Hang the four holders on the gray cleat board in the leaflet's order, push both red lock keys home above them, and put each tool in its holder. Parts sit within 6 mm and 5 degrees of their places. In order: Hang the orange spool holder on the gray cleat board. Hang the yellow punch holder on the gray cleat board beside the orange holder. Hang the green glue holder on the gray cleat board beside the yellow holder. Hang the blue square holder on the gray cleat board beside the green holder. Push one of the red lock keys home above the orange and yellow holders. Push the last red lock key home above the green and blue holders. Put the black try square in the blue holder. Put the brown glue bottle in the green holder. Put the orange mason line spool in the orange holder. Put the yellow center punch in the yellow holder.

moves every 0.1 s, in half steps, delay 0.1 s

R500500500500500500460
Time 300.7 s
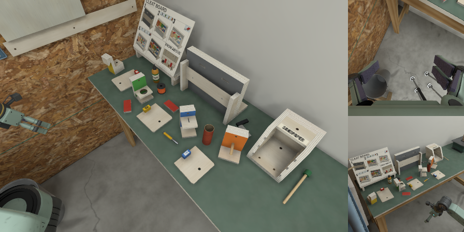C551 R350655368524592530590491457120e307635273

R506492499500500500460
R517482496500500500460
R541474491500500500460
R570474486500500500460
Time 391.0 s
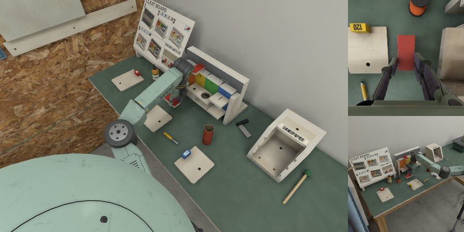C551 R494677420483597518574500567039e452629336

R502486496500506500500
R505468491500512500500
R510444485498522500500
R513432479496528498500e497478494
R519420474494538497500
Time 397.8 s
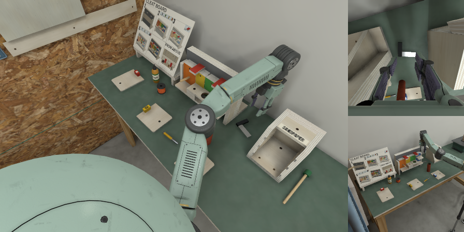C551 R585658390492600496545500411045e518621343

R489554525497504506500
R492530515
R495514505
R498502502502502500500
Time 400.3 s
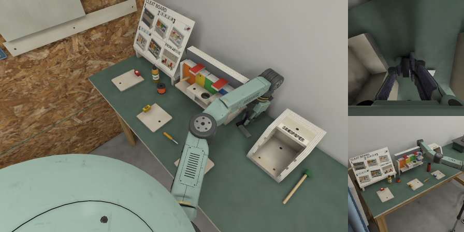C551 R584687395487599494541500409018e519635346

hold
hold
hold
R500494500
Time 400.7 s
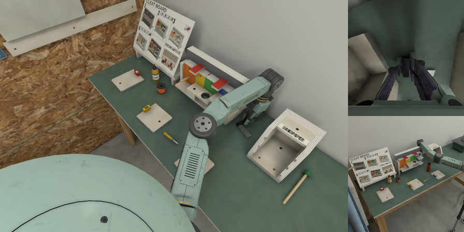C551 R584687395487599494541500409017e519635346

R500486500
R500474500
R500464500
R500464500
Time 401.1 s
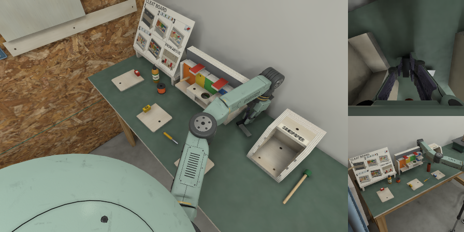C551 R584684396487599494541500409017e519634346

R500470500
R500482500
hold
R498496500
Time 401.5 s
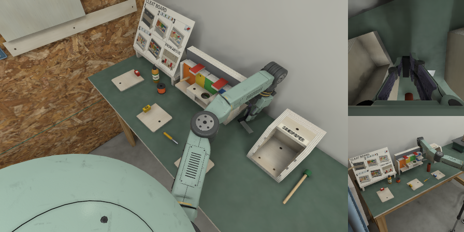C551 R584678396487599494541500409017e520631345

hold
hold
R500500500
hold
R502496500502502496500
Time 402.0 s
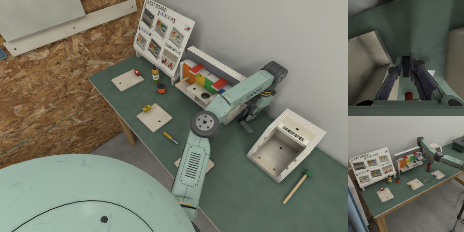C551 R584678396487599494541500409017e520630345

R504492500507508495500
R504484498513514490500
R508480497518518486500
R509474495522524483500
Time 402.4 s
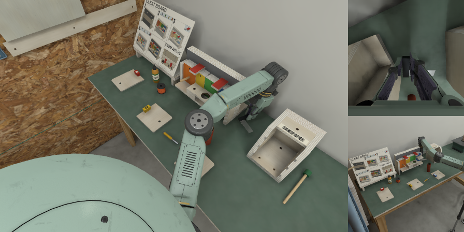C551 R585676395492600502535505406017e516629346

R511472493527530479500
R509466491533536478500e411496505
R507464489535540476500
R508466485537544478500
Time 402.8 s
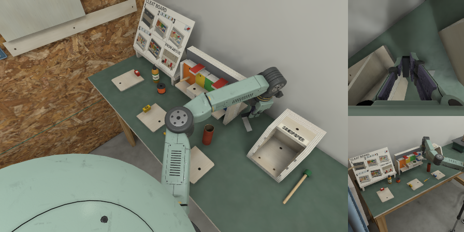C551 R586670394510597523515522404017e500627347

R504468480539546481500
R501470478538548483500
R495474475538548485500
R489480471537548490500
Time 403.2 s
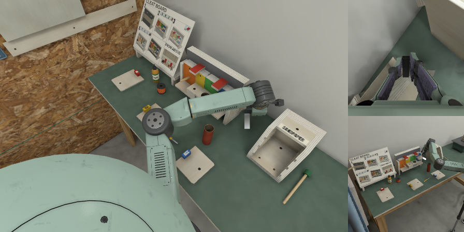C551 R587663390534584542489548413017e482628346

R486482466539548493500
R481484461537550494500
R475488459534550498500
R467490456536552500500
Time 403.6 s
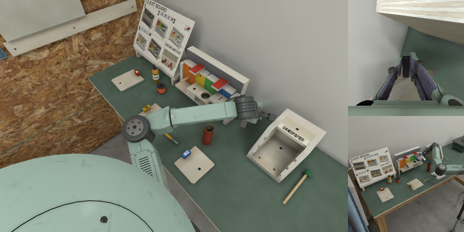C551 R584660382554569548465570438017e465632343

R465494453534552502500
R461494453530556502500
R457494454526558501500
R457488458523560497500
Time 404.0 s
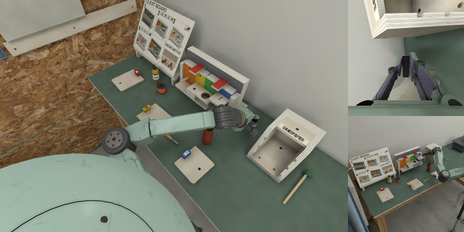C551 R576658373570559539447580474017e448638335

R460482463519558492500
R465472472514560488500e477586477
R470464478508560485500
R479454487502560482500
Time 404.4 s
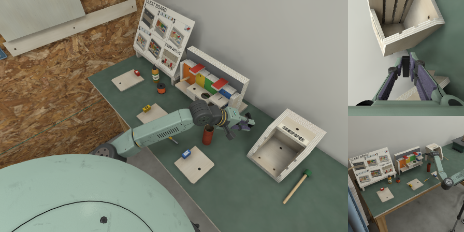C551 R568654365585551513448585507017e437652327

R485444494497560477500
R492436501489558474500
R497428508483558474500
R503424512479556475500
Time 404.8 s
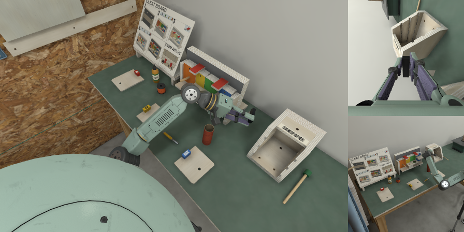C551 R565642365590536475469593522017e446665332

R508420515475554477500
R512422518472548478500
R512430518472542480500
R510442517476534485500
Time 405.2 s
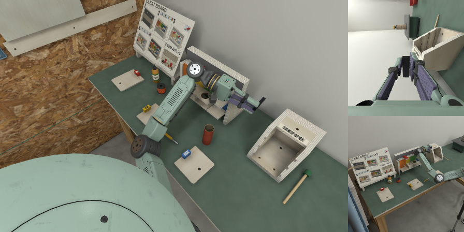C551 R566626368579515440491599513017e466663343

R510452513481528490500
R509464509485520492500
R507476505489512495500
R504488502
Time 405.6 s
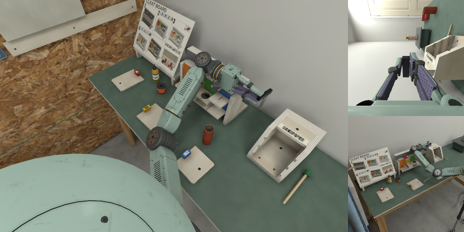C551 R568617371568501426500600502017e482657348

R502494500498504500500
hold
hold
B500501501
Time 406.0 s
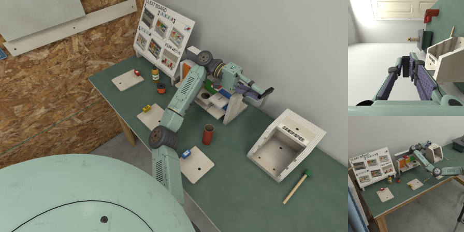C551 R568616371566500425500600500017e484656348

B496506505
B490514512
B483524521
B479531527
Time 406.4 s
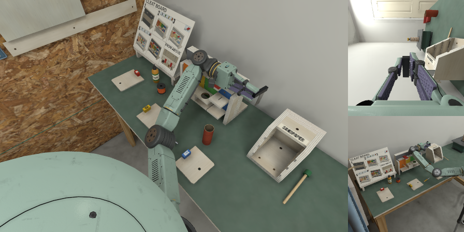C551 R561616374567500426500600500017e480656349

B477533529
B478532528
B481527524
B487518516
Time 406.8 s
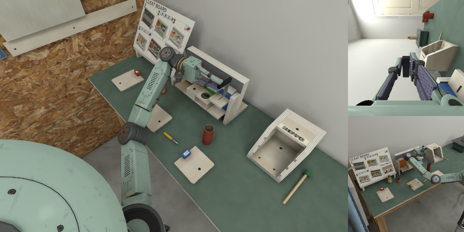C551 R531616385573500432500600500017e453656354

hold
hold
hold
hold
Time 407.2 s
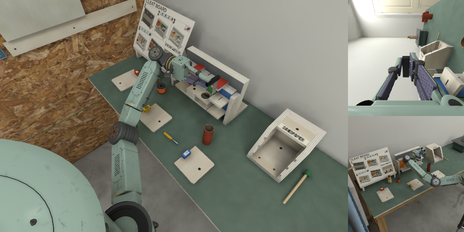C551 R525616387575500433500600500017e444656354

hold
hold
R500500500
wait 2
R509504505
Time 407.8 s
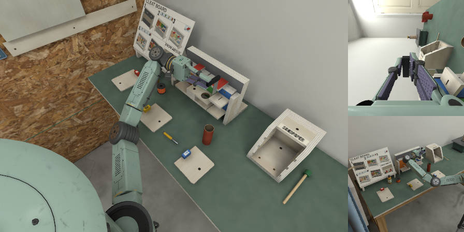C551 R524616387575500433500600500017e444656354

R521508513
R532516520
R538524523500498500500
R534534522
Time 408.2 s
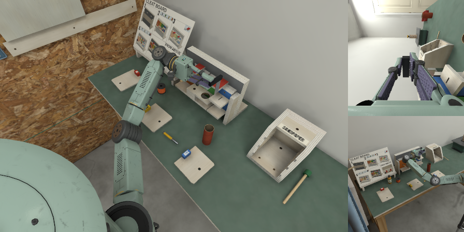C551 R528618390574500433500600500017e448655355

R524540517
R515536510
R509526505
R504514502
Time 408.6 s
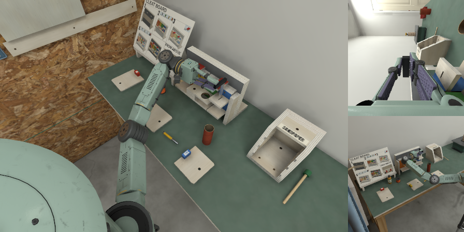C551 R533626393575500434500600500017e453657356

hold
hold
hold
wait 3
R502504500
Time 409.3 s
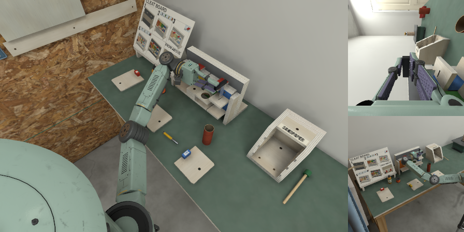C551 R534627394575500434500600500017e453658356

R502510502498500498500
R502514502
R502514502498502498500
R500512500
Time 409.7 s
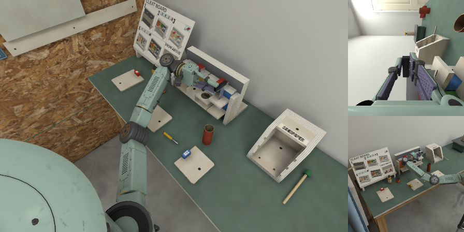C551 R534630394575499434501600499017e454659356

R500510500
R500510500
R500510500
hold
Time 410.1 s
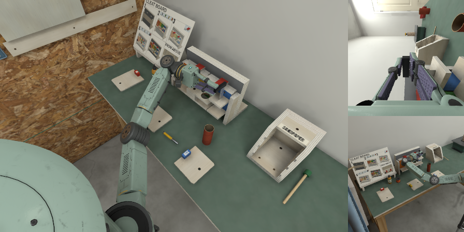C551 R534631394575497433503600499017e454660356

hold
R502510500
hold
R502508500
R502500502500500504500
R502492500
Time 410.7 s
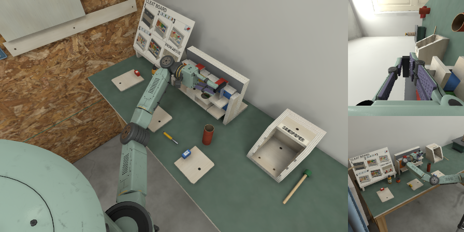C551 R534631394575497433503600499017e454661356

R502482500
R500478500
R500484500
hold
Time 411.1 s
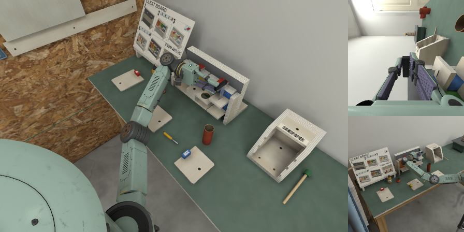C551 R534628394575499433501600499017e455658356

hold
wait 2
R498506500
R498510502
R500512502
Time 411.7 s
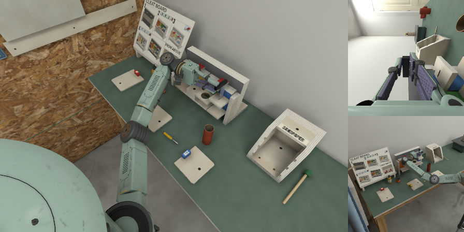C551 R534628394575498433501600499017e455658356

R500510500502500500500
R500512500
R500510500
R500510500
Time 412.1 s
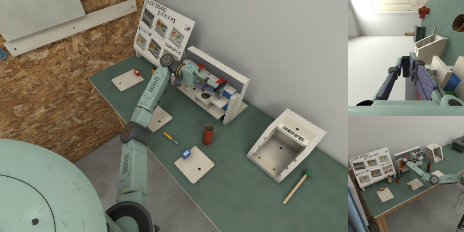C551 R534631394575499434501600500017e454659356

R500510500
R502510500
hold
hold
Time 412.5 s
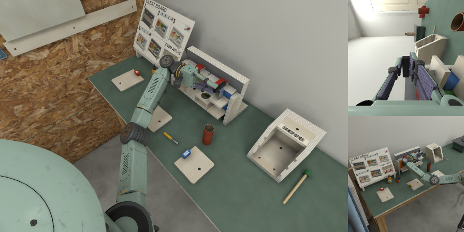C551 R534631394575498434503600500017e454660356

R502500500
R502492500
R502482500
R500478500e500480504
R500484500
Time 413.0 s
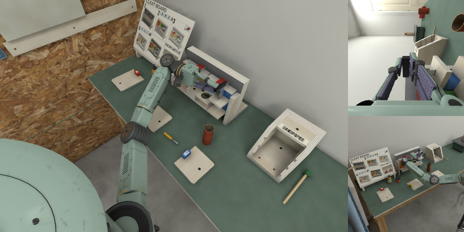C551 R534630394575499433501600500017e455659356

hold
hold
hold
hold
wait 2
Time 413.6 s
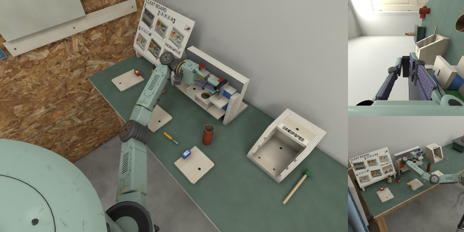C551 R534628394575499434501600500017e454657356

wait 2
R500506500
R500510500500500502500
R500512500
R500512500
R500512500
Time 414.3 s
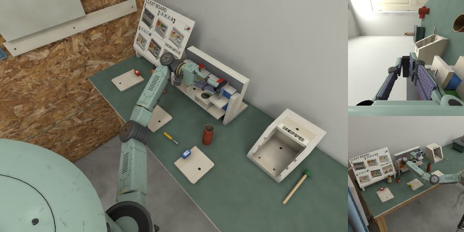C551 R534629394575500434500600500017e454658356

R500510500
R498508500
R500512500
hold
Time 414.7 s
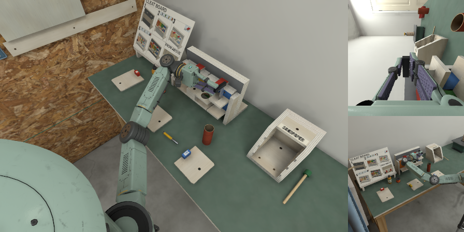C551 R534631394575499434501600500017e454659356

hold
hold
R502502502
R502492500
R502484500
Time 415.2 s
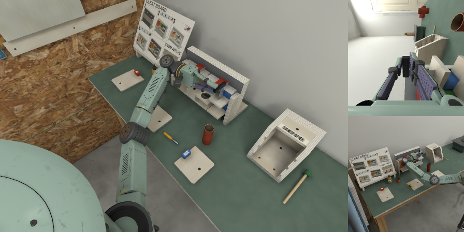C551 R534631394575499434502600500017e454659356

R500478500
R500484500
R500494500
hold
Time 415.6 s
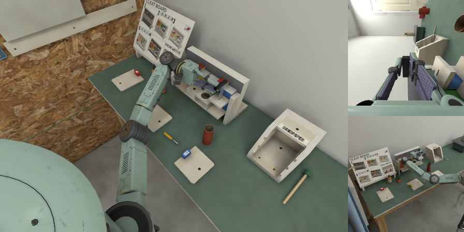C551 R534628394575500434500600500017e454657356

hold
hold
R500504498
R500510496
R500512498
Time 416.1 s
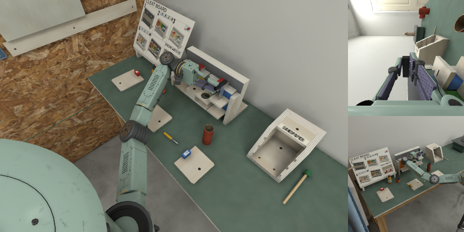C551 R534628394575500434500600500017e454657356

R500512500
R500510500
R500510500
R500510500
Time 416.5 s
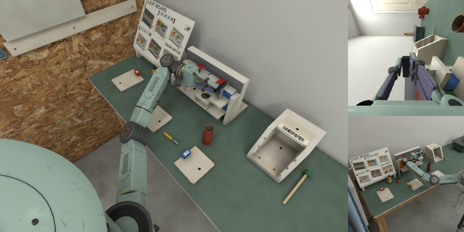C551 R534631394575500434500600500017e454659356

R500510500
hold
R502510500500500504500
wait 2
R502500502
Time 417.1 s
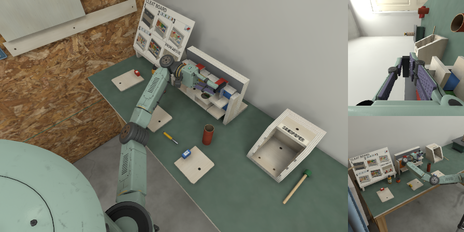C551 R534631394575499434502600500017e454660356

R502492502
R502484500
R500478498
R500484500
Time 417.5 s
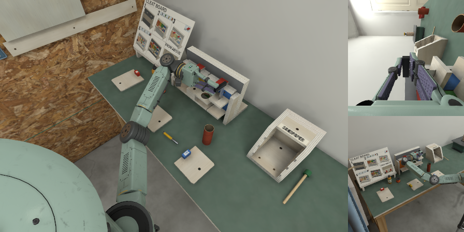C551 R534630394575500434500600500017e454658356

hold
hold
hold
hold
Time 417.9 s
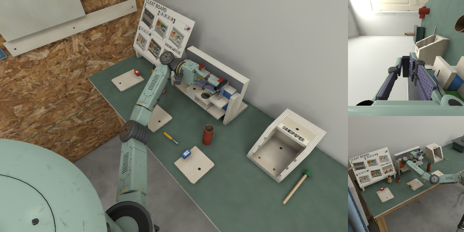C551 R534628394575500434500600500017e454657356

R500504502
R498510504
R498514502
R500512500
R500510500
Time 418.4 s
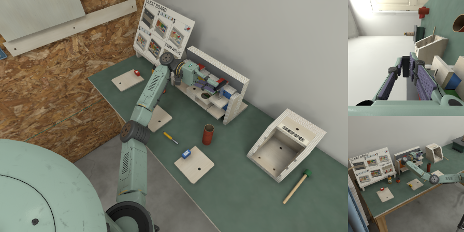C551 R534629394575500434500600500017e454658356

R500510500
R500510500
R502512500
hold
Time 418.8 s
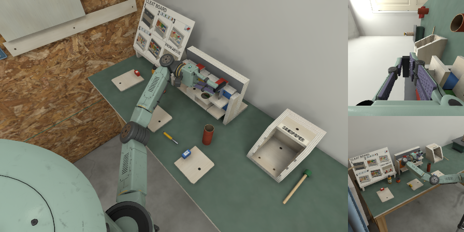C551 R534631394575499434501600500017e454659356

hold
R502502502
R502492502
R502484500
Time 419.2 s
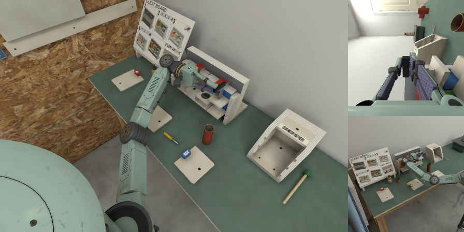C551 R534631394575499434501600500017e454659356

R500478500
R500484500502500500500
hold
hold
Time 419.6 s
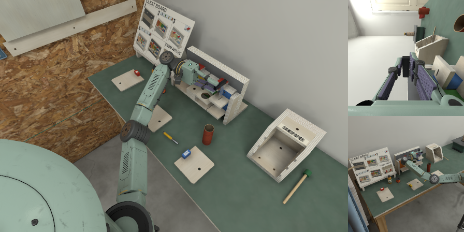C551 R534628395575501434500600500017e455657356

hold
hold
R500504498502500502500
R500510498
R500510500502500502500
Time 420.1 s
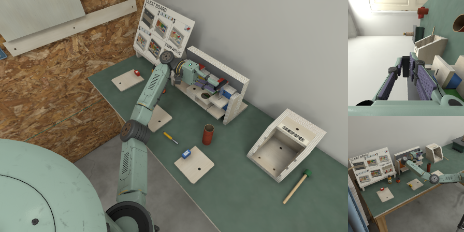C551 R534628394575502434498600501017e455656356

R500512500
R500510500
R500510500
R500510500
